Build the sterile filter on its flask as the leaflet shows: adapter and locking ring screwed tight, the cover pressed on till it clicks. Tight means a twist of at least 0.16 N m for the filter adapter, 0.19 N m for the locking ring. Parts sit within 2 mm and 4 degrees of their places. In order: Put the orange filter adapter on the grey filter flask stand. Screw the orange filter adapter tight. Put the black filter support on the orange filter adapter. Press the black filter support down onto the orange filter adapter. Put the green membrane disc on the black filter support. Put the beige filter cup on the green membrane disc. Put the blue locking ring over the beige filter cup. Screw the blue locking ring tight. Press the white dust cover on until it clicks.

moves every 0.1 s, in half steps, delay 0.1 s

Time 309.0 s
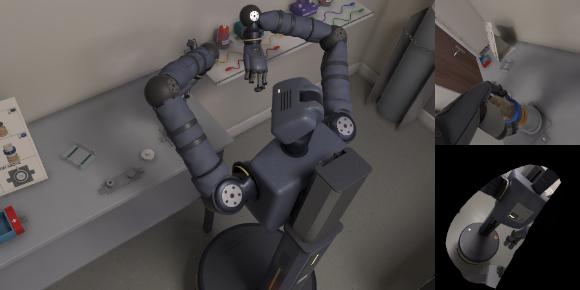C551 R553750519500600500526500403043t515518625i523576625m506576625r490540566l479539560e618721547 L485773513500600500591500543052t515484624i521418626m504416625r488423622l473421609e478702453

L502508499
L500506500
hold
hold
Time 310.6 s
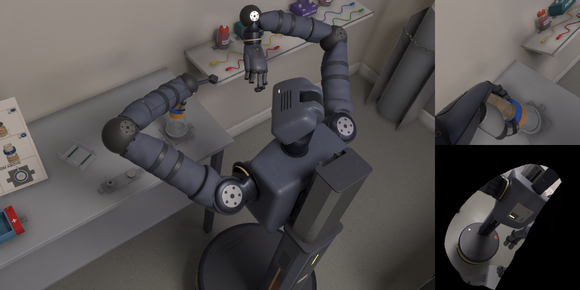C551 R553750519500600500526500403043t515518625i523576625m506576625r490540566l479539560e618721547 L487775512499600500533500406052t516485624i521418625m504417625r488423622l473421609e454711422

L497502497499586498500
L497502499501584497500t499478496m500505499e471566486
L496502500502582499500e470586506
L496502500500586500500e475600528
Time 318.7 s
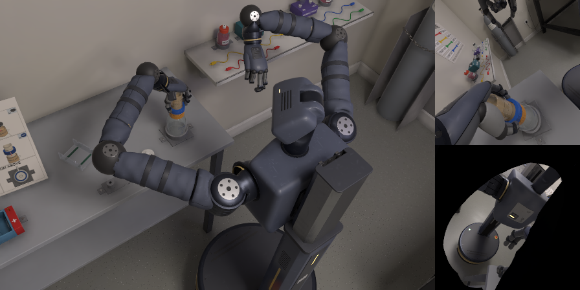C551 R553749519500600500526500403043t515518625i523576625m506576625r490540566l479539560e618721547 L486775511499600500417499445052t517484624i522419625m504417625r488423622l472422609e444737424

L495500504498614501500t497480496r500503499e538510603
L495500504497616499500
L496500506497614499500e555500598
L498500505498598501500e552484580
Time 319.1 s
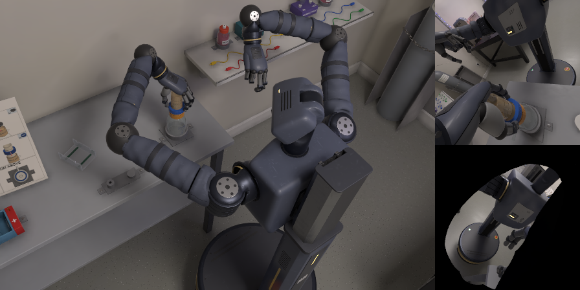C551 R553749519500600500526500403043t515518625i523576625m506576625r490540566l479539560e618721547 L484775511500600501404500527052t516484624i521418625m504417625r487424621l472422609e451740445

L500500506498584501500e553448556
L502500506498576501500e562410540
L502500504499574503500e569400530
L502498504499572503500e568418528
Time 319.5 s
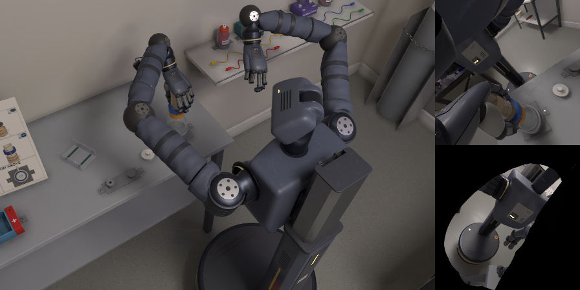C551 R553750519500600500526500403043t515518625i523576625m506576625r490540566l479539560e618721547 L484776512501600501441500581052t516484624i521419625m504417625r487424621l472422609e463730458

L502498504498556501500e551450520
L501498502500538500500e531472511
L501498502500520500500
hold
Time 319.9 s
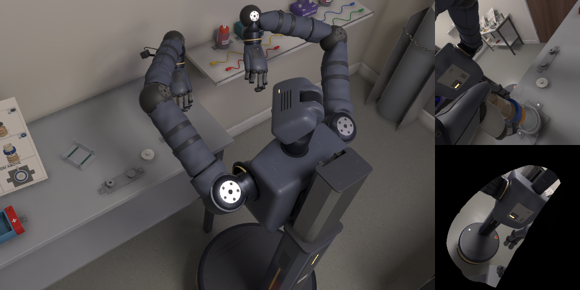C551 R553750519500600500526500403043t515518625i523576625m506576625r490540566l479539560e618721547 L484776512500600500480500598052t516484624i521419625m504417625r487424621l472422609e473717462

hold
L503500501500496500500t499483497i499511499m500507499r501502500
L503500501500490500500t500494500i500504500m500503500r500501500
L502498499500474500500t500501500i500499500m500499500r500499500l500499500e485512495
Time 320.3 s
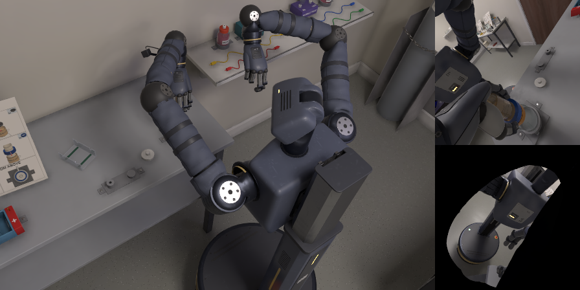C551 R553750519500600500526500403043t515518625i523576625m506576625r490540566l479539560e618721547 L484776512500600500481500598052t515484624i521419625m504417625r487424621l472422609e474717462

L502500499500452500500t500502500i500498500m500498500r500498500l500498500
L501500497500422500500t500503500i500497500m500497500r500496500l500496500
L500500496500396500500t500504500i500496500m500496500r500496500l500495500
L500500496500384500500t500506500i499496500m500496500r500492500l501494500e430524429
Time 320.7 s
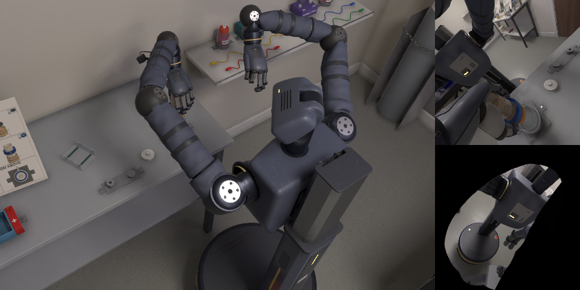C551 R553750519500600500526500403043t515518625i523576625m506576625r490540566l479539560e618721547 L484776512500600500448500585057t515487624i522416625m504414625r488422621l472420609e469720459

L500500496500382500500i499498500m500499500e418544410
L502500495502382499500i499500500m500502500r500495500e420550399
L502498495502382499500l500498500
L503498497502384499500i500501500l500498500
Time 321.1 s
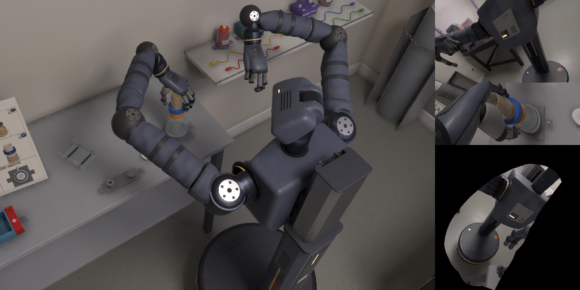C551 R553750519500600500526500403043t515518625i523576625m506576625r490540566l479539560e618721547 L484776512499600500401499515065t515492624i521413625m504412625r488414621l473414609e453727442

L506498498502384499500l500498500e479472401
L506498500502390499500e497454413
L504498500504398498500
L504500500504408498500e526430453
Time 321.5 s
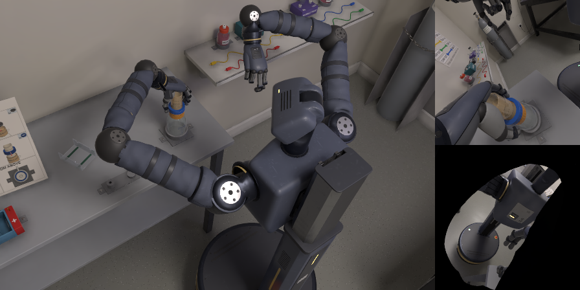C551 R553750519500600500526500403043t515518625i523576625m506576625r490540566l479539560e618721547 L485776511499600499424499435064t515493624i521413625m504413625r487413621l473411609e448722421

L504500500502418499500
L503498503500424500500e564400493
L503500503500428500500
L503500503501430502500
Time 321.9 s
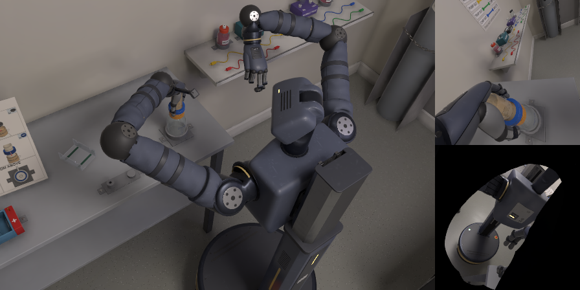C551 R553750519500600500526500403043t515518625i523576625m506576625r490540566l479539560e618721547 L486776512500600500478500402064t515493624i521413625m504414625r487413621l473411609e457704415

L501498502501432502500e596416528
L501498502500432500500e573446531
L499500503500422500500e543476536
L499500503500414500500e519498546
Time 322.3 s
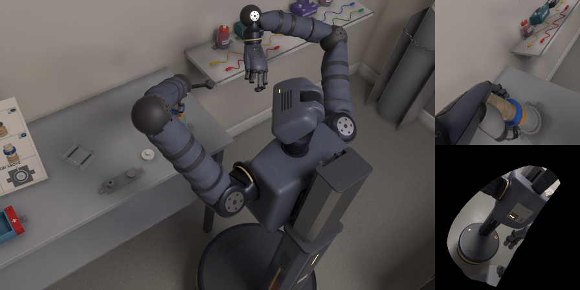C551 R553749519500600500526500403043t515518625i523576625m506576625r490540566l479539560e618721547 L486776512500600500529500404064t515493624i521413625m504414625r487413621l473411609e476687421

L500500504500406500500e499518561
L499500507500394500500e487538579
L498502505500384500500e499542591
L497502503499382498500e516538593
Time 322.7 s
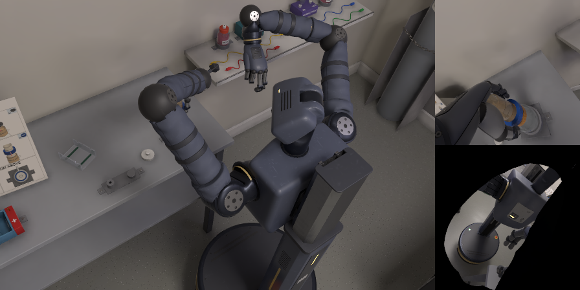C551 R553750519500600500526500403043t515518625i523576625m506576625r490540566l479539560e618721547 L486775513500600500584500446064t515493624i521413625m504414625r487413621l473411609e477690433

L501500502499392498500e504550583
L502502499497410499500e487560568
L498504496497434499500
L497502497499456498500
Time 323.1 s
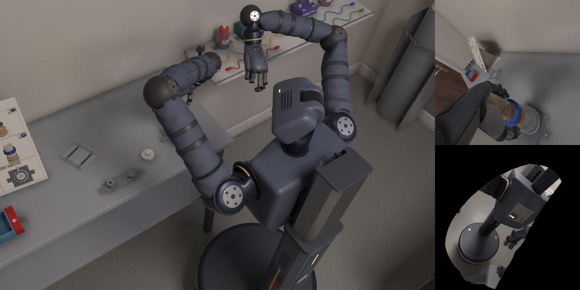C551 R553750519500600500526500403043t515518625i523576625m506576625r490540566l479539560e618721547 L485775514499600501598500522064t515493624i521413625m504414625r487413621l473411609e477700451

L499500498499476498500
L502500499
L500500500500498500500
hold
